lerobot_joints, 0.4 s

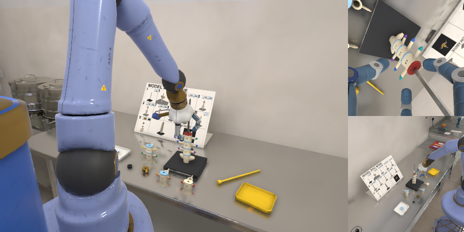R joints -12 12 -38 128 38 16 -39, 489 -168 182, 47 -16 -87, 83 -27 49, 58, tips 0 -37 147, 32 19 147, -31 19 147. Torso joints 530. Base. Camera -270 -190 525, 93 8 -35, 10 -99 4
{"j1.pos": -12.2, "j2.pos": 12.1, "j3.pos": -37.8, "j4.pos": 128.0, "j5.pos": 37.9, "j6.pos": 15.7, "j7.pos": -39.0, "grip.pos": 41, "thumb_x.pos": 0.0, "thumb_y.pos": -37.1, "thumb_z.pos": 146.9, "index_x.pos": 31.8, "index_y.pos": 18.9, "index_z.pos": 146.8, "middle_x.pos": -31.4, "middle_y.pos": 19.0, "middle_z.pos": 146.8, "t1.pos": 529.7, "forward.pos": 0.0, "left.pos": 0.0, "turn_left.pos": 0.0}

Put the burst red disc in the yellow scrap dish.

{"j1.pos": -8.0, "j2.pos": 15.8, "j3.pos": -33.8, "j4.pos": 124.8, "j5.pos": 42.5, "j6.pos": 15.9, "j7.pos": -42.7, "grip.pos": 41, "thumb_x.pos": 0.0, "thumb_y.pos": -37.6, "thumb_z.pos": 146.6, "index_x.pos": 31.8, "index_y.pos": 18.9, "index_z.pos": 146.9, "middle_x.pos": -31.8, "middle_y.pos": 19.5, "middle_z.pos": 146.6, "t1.pos": 529.7, "forward.pos": 0.0, "left.pos": 0.0, "turn_left.pos": 0.0}
